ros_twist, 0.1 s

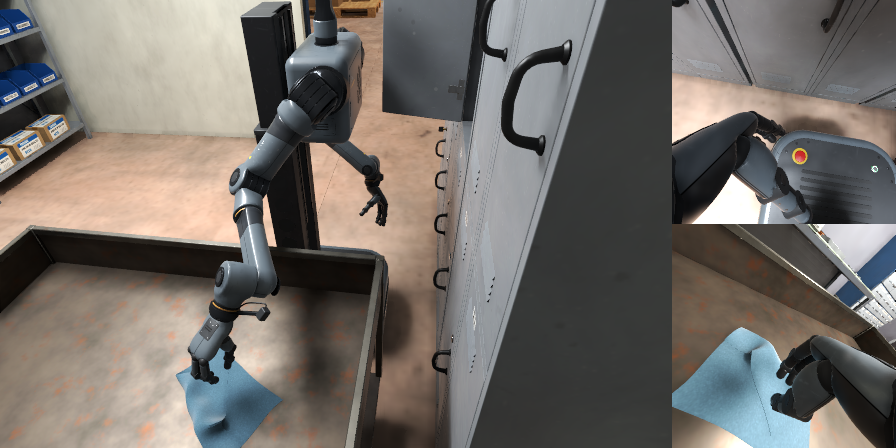R -77 -728 680, 0 0 -100, -52 -86 0, 22, tips 17 28 123, 25 67 124, 6 67 124, -13 40 66. L 153 178 442, -32 -65 -69, -65 -38 65, 96, tips 17 13 122, 29 -106 123, 6 -107 125, -18 -107 121. Camera 328 -1198 1501, -18 77 -62, 98 19 -6

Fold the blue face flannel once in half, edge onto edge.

right_twist: {linear: {x: -0.010, y: 0.059, z: 0.003}, angular: {x: -0.04, y: 0.00, z: -0.17}}
right_gripper: {position: 0.006}
right_thumb: {thumb_x: 0.000, thumb_y: -0.011, thumb_z: 0.004}
right_index: {index_x: 0.000, index_y: 0.000, index_z: 0.000}
right_middle: {middle_x: 0.000, middle_y: 0.000, middle_z: 0.000}
right_ring: {ring_x: 0.000, ring_y: 0.000, ring_z: 0.000}
left_twist: {linear: {x: 0.000, y: 0.000, z: 0.000}, angular: {x: 0.00, y: 0.00, z: 0.00}}
left_gripper: {position: 0.096}
left_thumb: {thumb_x: 0.000, thumb_y: 0.000, thumb_z: 0.000}
left_index: {index_x: 0.000, index_y: 0.000, index_z: 0.000}
left_middle: {middle_x: 0.000, middle_y: 0.000, middle_z: 0.000}
left_ring: {ring_x: 0.000, ring_y: 0.000, ring_z: 0.000}
